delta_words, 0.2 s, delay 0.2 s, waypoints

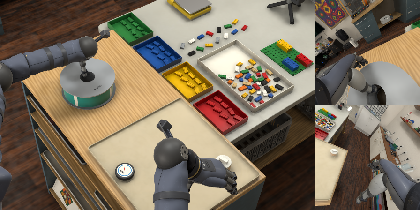R 145 1052 683, 0 100 0, 95 0 30, 96, tips 15 -12 123, 21 106 124, 4 106 125, -13 107 122, -28 104 102. L -267 1287 1347, 2 99 10, 74 5 -67, 79, tips 15 -2 126, 21 -96 126, 4 -96 125, -13 -95 121, -28 -97 106. Camera 2218, 2 74 67, 100 -3 0

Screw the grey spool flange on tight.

R right 0 L right 1 away 1 tipaway 0 close 9t500497499i500506500m500508500r500510500l500504502
